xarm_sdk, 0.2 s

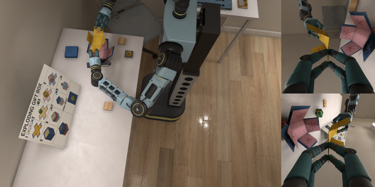R 517 -88 1013, 28 89 -35, 0 37 93, 0, tips 18 -4 130, 19 7 131, -19 6 130, -19 -5 130. L 516 81 1001, 31 -93 -21, -1 22 -98, 0, tips 18 6 130, 19 -5 130, -19 -6 130, -19 5 130. Base. Camera 165 760 2118, 3 -37 -93, -99 -13 2
right.set_servo_cartesian([516.9, -88.1, 1012.7, 110.7, 6.0, 164.9])
right.set_gripper_position(0)
right.move_thumb(18.3, -4.4, 130.4)
right.move_index(18.6, 6.7, 130.8)
right.move_middle(-18.6, 6.2, 130.2)
right.move_ring(-18.6, -5.2, 130.0)
left.set_servo_cartesian([516.3, 80.6, 1000.6, -102.3, 3.1, -162.2])
left.set_gripper_position(0)
left.move_thumb(18.2, 6.0, 129.8)
left.move_index(18.6, -5.3, 129.8)
left.move_middle(-18.6, -5.7, 130.2)
left.move_ring(-18.6, 5.5, 130.2)
base.move(0.0, 0.0, 0.0)

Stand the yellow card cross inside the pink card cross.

right.set_servo_cartesian([517.1, -84.9, 1019.5, 119.3, 8.7, 166.0])
right.move_thumb(18.3, 9.5, 122.8)
right.move_index(18.6, -13.7, 118.8)
right.move_middle(-18.6, -12.3, 119.3)
right.move_ring(-18.6, 12.9, 119.1)
left.set_servo_cartesian([516.5, 80.1, 1001.8, -103.3, 3.4, -162.3])
left.set_gripper_position(2)
left.move_thumb(18.3, -5.2, 124.6)
left.move_index(18.6, 13.1, 119.2)
left.move_middle(-18.6, 15.1, 117.4)
left.move_ring(-18.6, -14.2, 118.5)
